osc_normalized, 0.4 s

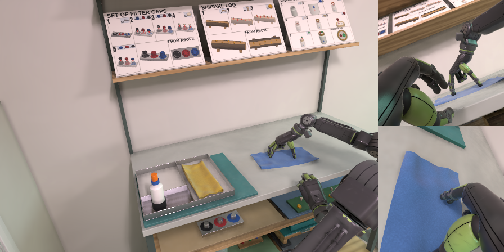R 627 -9 14, 0 2 -100, 54 84 2, 96, tips 14 -12 123, 24 105 125, 6 108 125, -10 40 66, -22 39 59. L 367 72 40, 80 -38 -46, -50 0 -87, 31, tips 15 -24 124, 24 -70 125, 6 -70 125, -10 -40 66, -21 -39 59. Base. Camera -248 731 699, 88 -26 -41, -32 -94 -9

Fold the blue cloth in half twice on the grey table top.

[-0.027, 0.000, -0.001, 0.001, 0.000, -0.312, -1.00, 0.009, -0.003, -0.004, 0.000, 0.000, 0.000, -0.008, -0.004, -0.004, 0.000, 0.000, 0.000, 0.000, 0.000, 0.000, 0.000, 0.000, 0.000, 0.000, 0.000, 0.000, 0.35, 0.000, 0.000, 0.000, 0.000, 0.000, 0.000, 0.000, 0.000, 0.000, 0.000, 0.000, 0.000, 0.000, 0.000, 0.000, 0.000, 0.000, 0.000]
